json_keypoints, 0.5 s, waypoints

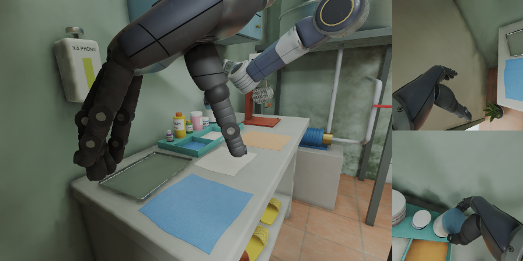R 339 -777 127, 0 0 -100, 57 -82 0, 63, tips 14 7 124, 24 86 125, 6 85 125, -10 43 56, -22 42 51. L 501 142 244, 0 0 -100, -100 0 0, 96, tips 15 12 123, 21 -106 124, 4 -106 125, -13 -107 122, -28 -104 102. Base. Camera 488 307 312, -4 -96 -29, -100 6 -5
{"right": {"points": [338.3, -776.6, 247.4, 314.7, -742.6, 127.2, 362.6, -810.8, 127.5], "thumb": [14.3, 7.1, 124.4], "index": [23.7, 85.8, 125.5], "middle": [5.7, 85.1, 125.2], "ring": [-10.2, 43.4, 55.7], "little": [-21.9, 41.7, 51.3]}, "left": {"points": [501.8, 141.8, 364.2, 443.5, 141.7, 244.3, 559.5, 141.6, 244.0], "thumb": [15.1, 12.0, 123.1], "index": [21.1, -105.7, 124.2], "middle": [4.0, -106.2, 125.3], "ring": [-12.5, -106.9, 121.5], "little": [-28.1, -104.4, 102.2]}, "base": [0.0, 0.0, 0.000]}

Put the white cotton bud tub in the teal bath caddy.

{"right": {"points": [334.6, -780.3, 242.0, 315.3, -752.2, 122.0, 354.7, -808.4, 122.1], "thumb": [15.2, 30.2, 122.5], "index": [22.5, 74.8, 124.6], "middle": [5.9, 72.2, 123.1], "ring": [-10.3, 43.7, 55.5], "little": [-21.5, 41.6, 51.3]}, "left": {"points": [501.5, 141.6, 364.3, 443.3, 141.4, 244.4, 559.3, 141.3, 244.2]}, "base": [0.1, 0.1, 0.000]}
